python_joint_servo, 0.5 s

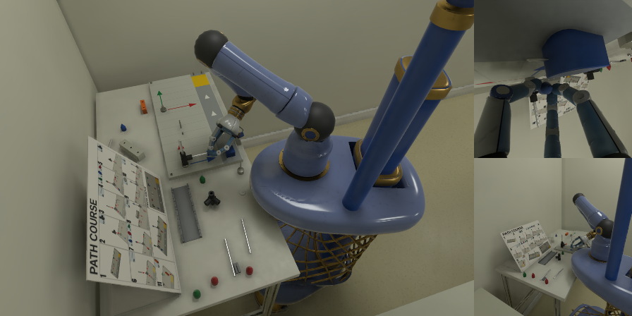R joints 17 59 -41 129 84 95 128, 369 -91 61, 49 72 -49, -42 69 59, 11, tips 0 -29 146, 6 2 147, -5 1 147. Torso joints 563. Base. Camera 238 611 868, 4 -64 -77, -100 -5 -1
arm.servo_j([0.298, 1.036, -0.721, 2.254, 1.464, 1.658, 2.235])
arm.gripper.move(0.011)
arm.move_thumb(0.000, -0.029, 0.146)
arm.move_index(0.006, 0.002, 0.147)
arm.move_middle(-0.005, 0.001, 0.147)
torso.move(0.563)
base.move(0.000, 0.000, 0.000)

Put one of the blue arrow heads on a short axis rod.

arm.servo_j([0.281, 1.043, -0.728, 2.251, 1.480, 1.667, 2.241])
arm.gripper.move(0.010)
arm.move_thumb(0.000, -0.021, 0.143)
arm.move_index(-0.007, -0.004, 0.139)
arm.move_middle(0.008, -0.005, 0.139)
